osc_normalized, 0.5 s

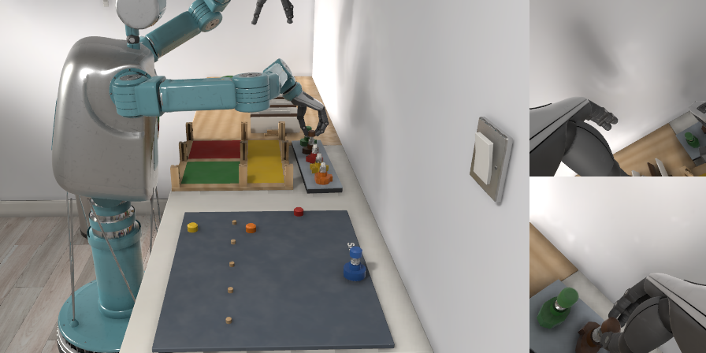R 645 -95 91, 4 -1 -100, 98 -19 4, 19, tips 15 30 124, 21 64 125, 4 64 125. L 562 81 413, 0 0 -100, -100 0 0, 96, tips 15 12 123, 21 -106 124, 4 -106 125. Base. Camera 103 -1614 652, 23 88 -41, 97 -25 0

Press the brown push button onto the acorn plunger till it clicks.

[0.001, -0.004, -0.035, 0.000, 0.000, 0.000, 0.92, 0.000, 0.000, 0.000, 0.000, 0.000, 0.000, 0.000, 0.000, 0.000, 0.000, 0.000, 0.000, 0.000, 0.000, 0.000, -1.00, 0.000, 0.000, 0.000, 0.000, 0.000, 0.000, 0.000, 0.000, 0.000, 0.000, 0.000, 0.000]
